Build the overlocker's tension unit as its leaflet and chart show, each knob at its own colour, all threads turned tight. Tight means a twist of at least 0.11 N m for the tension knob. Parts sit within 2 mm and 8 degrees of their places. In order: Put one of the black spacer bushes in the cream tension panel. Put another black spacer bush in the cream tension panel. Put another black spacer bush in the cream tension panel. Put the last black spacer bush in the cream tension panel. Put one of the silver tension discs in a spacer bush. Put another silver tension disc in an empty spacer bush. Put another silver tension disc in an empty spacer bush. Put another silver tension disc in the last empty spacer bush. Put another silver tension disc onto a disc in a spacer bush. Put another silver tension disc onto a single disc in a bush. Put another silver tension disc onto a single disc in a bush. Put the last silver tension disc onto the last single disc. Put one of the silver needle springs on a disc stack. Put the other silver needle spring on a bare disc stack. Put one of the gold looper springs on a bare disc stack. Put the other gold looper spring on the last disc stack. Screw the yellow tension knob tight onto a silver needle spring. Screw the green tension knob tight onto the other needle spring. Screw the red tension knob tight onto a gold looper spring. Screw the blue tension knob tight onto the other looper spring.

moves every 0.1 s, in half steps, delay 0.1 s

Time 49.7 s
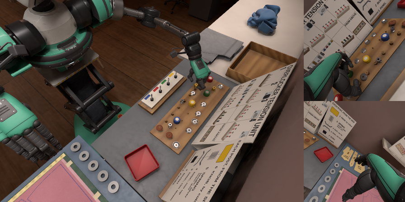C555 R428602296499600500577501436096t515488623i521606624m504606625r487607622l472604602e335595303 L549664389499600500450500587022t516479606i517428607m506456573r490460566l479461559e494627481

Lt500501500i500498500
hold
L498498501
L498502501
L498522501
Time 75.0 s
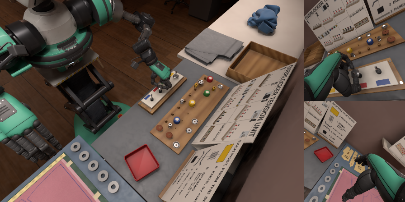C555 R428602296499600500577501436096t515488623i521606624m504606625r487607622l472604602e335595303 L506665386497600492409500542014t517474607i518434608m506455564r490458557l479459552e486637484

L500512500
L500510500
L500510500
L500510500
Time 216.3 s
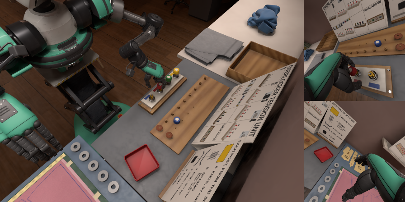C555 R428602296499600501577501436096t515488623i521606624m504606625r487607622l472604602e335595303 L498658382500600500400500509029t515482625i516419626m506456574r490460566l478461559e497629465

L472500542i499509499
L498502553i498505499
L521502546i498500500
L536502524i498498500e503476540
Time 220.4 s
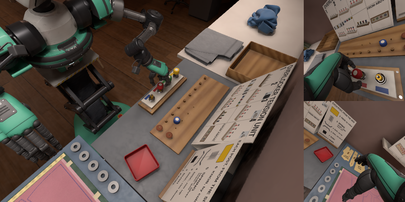C555 R428602296499600500577501436096t515488623i521606624m504606625r487607622l472604602e335595303 L504658386500600500400500509027t515482625i515423626m507456574r490460566l478461559e497627471

L472500473
L462500476i500505499
L455500495i501508499
L459502521i500511499
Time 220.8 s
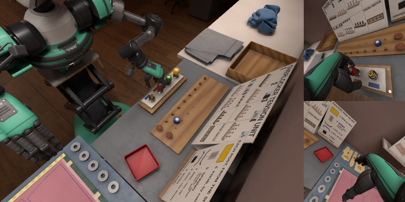C555 R428602296499600501577501436096t515488623i521606624m504606625r487607622l472604602e335595303 L497658382500600499400500509029t515482625i516418626m506456574r490460566l478461559e497630465

L472502544i499511499
L498500553i498506499
L521500546i498501500
L536502524i499497500e501474540
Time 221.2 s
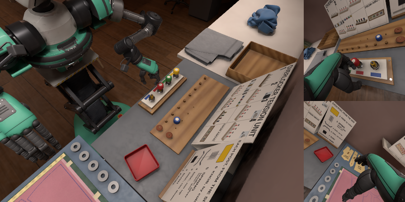C555 R428602297499600500577501436096t515488623i521606624m504606625r487607622l472604602e335595303 L497658392500600500400500509024t515482625i515430625m507456574r490460566l478461559e496628474

L543500500i500496501
L534498478i500496501
L522498463
L502498456i501499500
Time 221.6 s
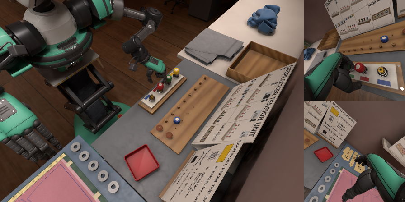C555 R428602296499600500577501436096t515488623i521606624m504606625r487607622l472604602e335595303 L503658388500600500400500509027t515482625i514423626m507456574r490460566l478461559e497627473

L483500457
L484500466i501504499
L497500482i501507499
L517502510
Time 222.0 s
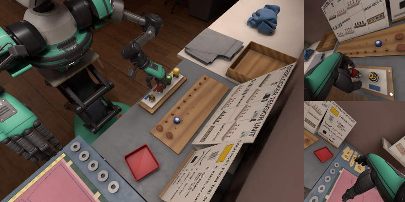C555 R428602296499600501577501436096t515488623i521606624m504606625r487607622l472604602e335595303 L502659382500600500400500509026t515482625i515426625m506456574r490460566l478461559e497629465

L530506531i500501500
L522504528i500499501
hold
hold
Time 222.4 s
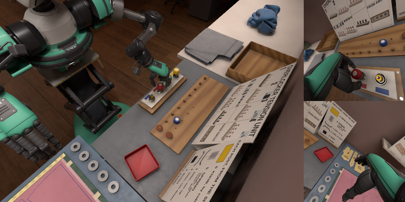C555 R428602296499600500577501436096t515488623i521606624m504606625r487607622l472604602e335595303 L506659386500600500400500509026t515482625i515425626m506456574r490460566l478461559e497627471

L499500498t500497500i500504500
Lt501495500i500507500
L501500502t500495500
Lt500495500i500507500
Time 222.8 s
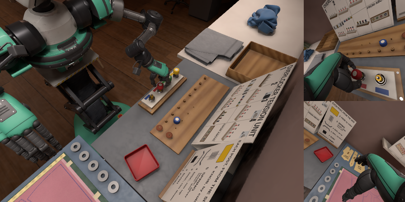C555 R428602296499600500577501436096t515488623i521606624m504606625r487607622l472604602e335595303 L506659386500600500400500509019t515477625i515431626m507456574r490460566l478461559e497627471

Lt500495500i500507500
Lt500495500i500502499
Lt501494499i501509498
Lt502481495i503522493m500500497r500500498l500500498
Lt503470489i505533487r500500497l501500497
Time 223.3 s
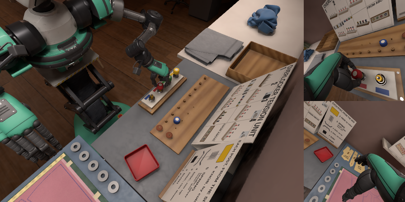C555 R428602296499600501577501436096t515488623i521606624m504606625r487607622l472604602e335595303 L506659386500600500400500509015t515474625i515433626m507456573r490460565l478461559e497627471

Lt503467487i506535484m500500497r500500497
Lt504466486i506536484m500500497r500500497l501499498
Lt503474491i504529489m500500497r500500497l501499498
Lt502480494i503523492m500500497r500500497l500500498
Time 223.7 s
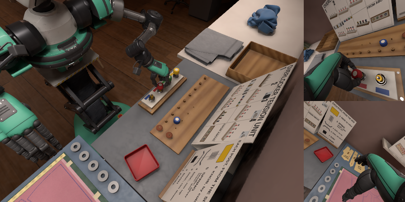C555 R428602296499600501577501436096t515488623i521606624m504606625r487607622l472604602e335595303 L506660386500600500400500509013t515473624i515434626m507456570r490460562l479460556e497627471

Lt502481495i504522493m500500497r500500497l500500498
Lt501485496i503519495m500500497l500500498
L498498501500506500500m500500497r500499497l500499498
L498500501500540500500m500500497l500499498
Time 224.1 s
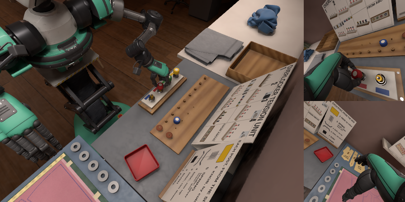C555 R428602296499600500577501436096t515488623i521606624m504606625r487607622l472604602e335595303 L506659386500600500400500510014t515474625i515433626m507456566r490460559l479460553e497627472

L500500500500574500500
L498498501500574500500t501480494i504522492m500499498r499499499l500499499e493452574
L498498501498556501500t501477493i505525491
L498498501498548501500t500474491i505529489r499498499
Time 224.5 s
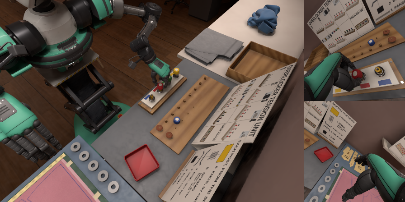C555 R428602296499600500577501436096t515488623i521606624m504606625r487607622l472604602e335595303 L506660386500600500417500555014t517474624i516434626m507455563r490459557l478458551e496619485

L497498499498546501500t500471489i505531487
L497498499498546501500t501468488i502534485
L497498499500546500500t503467487i503535484
L500498500500546500500
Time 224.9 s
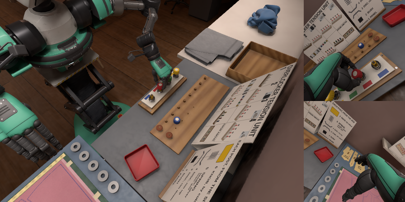C555 R428602296499600501577501436096t515488623i521606624m504606625r487607622l472604602e335595303 L506660386500600500440500580014t517473624i515434626m507455562r490457556l478458551e494614492

L498498501498542501500t501467487i507535484
L498498501498532501500
L497498499500522500500
L497498499500516500500t498467487
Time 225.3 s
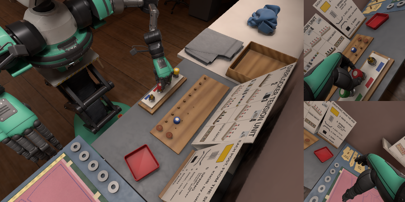C555 R428602296499600500577501436096t515488623i521606624m504606625r487607622l472604602e335595303 L506660386500600499460501592013t519473624i515434626m507455562r490457556l478458551e493612494

L497498499500516500500
L497498499500516500500t497467487
L497498499501516502500
L497498499501516502500
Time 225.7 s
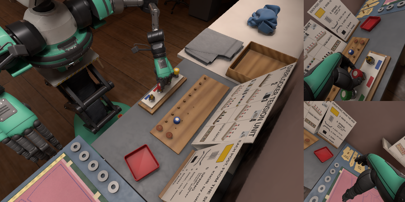C555 R428602296499600500577501436096t515488623i521606624m504606625r487607622l472604602e335595303 L506660386500600500470500595013t519473624i515434626m507455562r490457556l478458551e493611494

L497498499500516500500t496467487
L498498501500516500500
L498498501500516500500
L498498501500498500500t495468487i507536483
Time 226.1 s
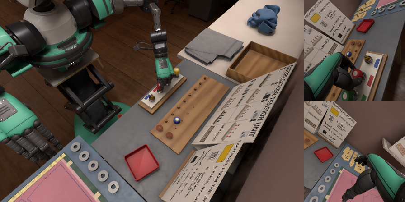C555 R428602296499600500577501436096t515488623i521606624m504606625r487607622l472604602e335595303 L506660386500600500483500598013t519473624i515434626m507455562r490457556l478458551e493611494

hold
hold
hold
Lt495468487
Lt497475491i505528489
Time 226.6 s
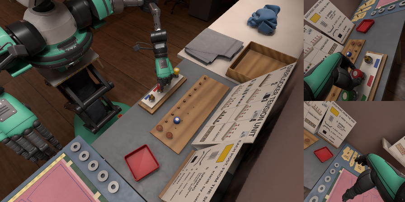C555 R428602296499600501577501436096t515488623i521606624m504606625r487607622l472604602e335595303 L506660386500600500478500598014t518473624i515434626m507455562r490457556l478458551e493611494

L500500500t498491498i502510498
Lt500501500i500499500
Lt500501500
L500498500t499501500i500499500
L500496500t499502500i500498500
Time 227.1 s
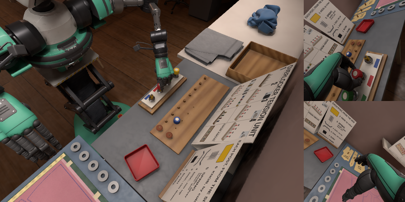C555 R428602296499600500577501436096t515488623i521606624m504606625r487607622l472604602e335595303 L506659386500600500479500598017t519476625i514432626m507455562r490457556l478458551e493611494

L500490500t498505499i500495499m500501502r500501501l500501501
L501476497500496500500t497508499i500492499m500501506r500503503
L504464490500490500500t497505500i500494500m500502507r500502506l501502505
L513460469500480500500m500501507l501501503
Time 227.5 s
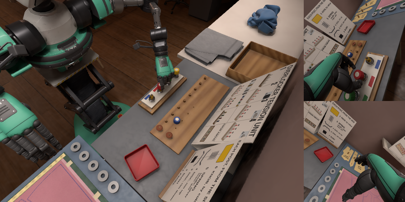C555 R428602296499600500577501436096t515488623i521606624m504606625r487607622l472604602e335595303 L507655385500600500476500597027t516482624i514424625m507457568r490460559l478460553e494611493

L526466446500472500500m499500506l501501505
L533486433500468500500i501501499r500500502l500501504
L536504425500466500500t500499500r500500502l500501504
L538514424500466500500i500501500r500500502
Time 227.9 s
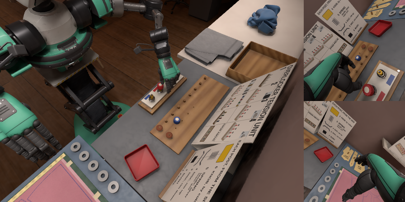C555 R428602296499600500577501436096t515488623i521606624m504606625r487607622l472604602e335595303 L514652370499600500452500588026t515482624i515425625m506457574r490460564l478461559e499618478

L537520425499466498500r500500502
L535526427501464497500r500500502
L535528427501466497500m500500501
L531526438499470498500e498510425
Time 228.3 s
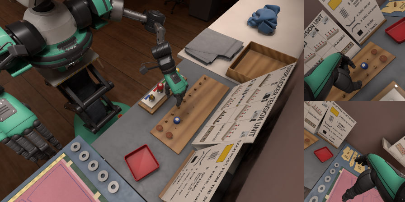C555 R428602296499600500577501436096t515488623i521606624m504606625r487607622l472604602e335595303 L521656356499600501434499575026t515482624i515424626m506457574r490460566l478461560e500624458

L524522452499476498500
L518514469499484498500
L510510481499490498500
hold
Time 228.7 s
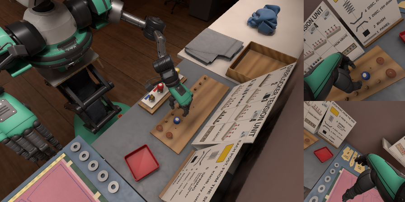C555 R428602296499600500577501436096t515488623i521606624m504606625r487607622l472604602e335595303 L525660348500600500424500565026t515482624i515424626m506457574r490460566l478461560e499625449

hold
hold
L499528498
L499554496
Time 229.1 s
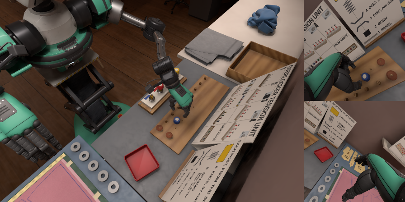C555 R428602296499600500577501436096t515488623i521606624m504606625r487607622l472604602e335595303 L525664347500600500424500565026t515482624i515425626m506457574r490460566l478461560e499626448

L499566496
L499560496
L497542499
L498522501498500501500
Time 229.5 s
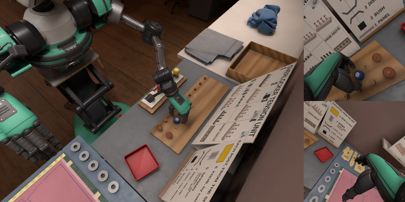C555 R428602296499600501577501436096t515488623i521606624m504606625r487607622l472604602e335595303 L524674347500600500424500565026t515482624i515425626m506457574r490460566l478461560e497630448

L501508502
hold
L500500500
Lt500497500i500504500
Lt500495500i500506500
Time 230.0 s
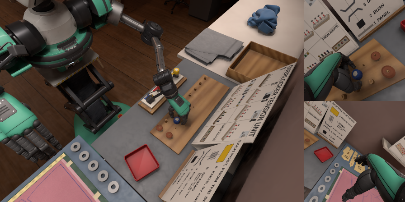C555 R428602296499600500577501436096t515488623i521606624m504606625r487607622l472604602e335595303 L525676347500600500424500565026t515482624i515425626m506457574r490460566l478461560e496631449

Li500506500
Lt500496500i500506500
Lt500496500i500506500
Lt499496500i500506500
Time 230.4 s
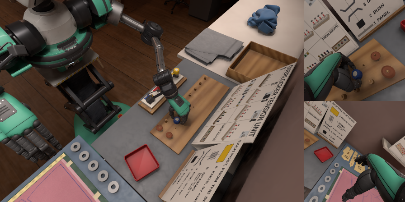C555 R428602296499600500577501436096t515488623i521606624m504606625r487607622l472604602e335595303 L524676347500600500424500565017t516476625i515432626m506457574r490460566l478461560e496631449

Lt499500500i500503499
Lt500494499i501508498m500500499r500500499l501499499
Lt501488497i501512496m500500497r500500497l501499497
Lt502484496i502514496
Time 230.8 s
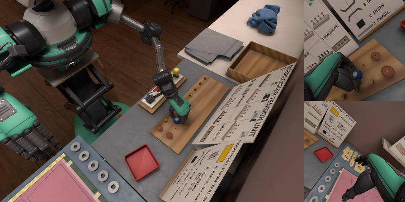C555 R428602296499600500577501436096t515488623i521606624m504606625r487607622l472604602e335595303 L524676347500600500424500565016t515476625i515434626m506457574r490460565l479461559e496631449

Lm500500497r500500497l501500497
Lt501485496i502514496m500500497r500500497l501500498
Lm500500497l500500498
Lm500500497r500500497l500500498
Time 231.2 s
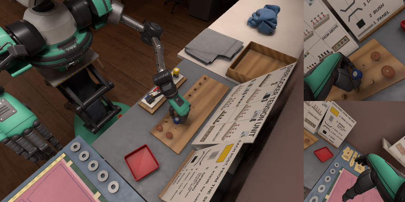C555 R428602296499600500577501436096t515488623i521606624m504606625r487607622l472604602e335595303 L524676347500600500424500565014t515475624i515435625m506457570r490460561l479460555e496631449

hold
L500496500m500500497r500499497l500499498
L498480501500498500500
L497462503500496500500m500500497r500499498l500499498
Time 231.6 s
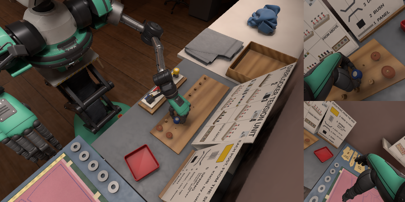C555 R428602296499600501577501436096t515488623i521606624m504606625r487607622l472604602e335595303 L524674347500600500424500565014t515475624i515435625m506457566r490459558l478460553e497630448

L486444514500486500500e512480502
L471436525500474500500
L457442539502468499500m500499499r500499499l500499499
L447452550503466501500
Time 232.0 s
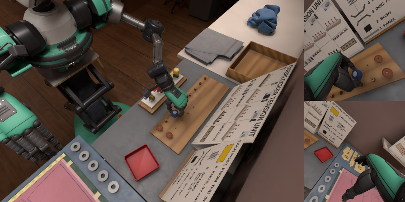C555 R428602296499600501577501436096t515488623i521606624m504606625r487607622l472604602e335595303 L519662352500600499414501551015t515475624i515435625m506456564r490459557l478459551e498627450

L438464555501464502500
L435474559501464502500m500499499r500499499
L434484561503464501500e497508510
L434490561503466501500e496508506
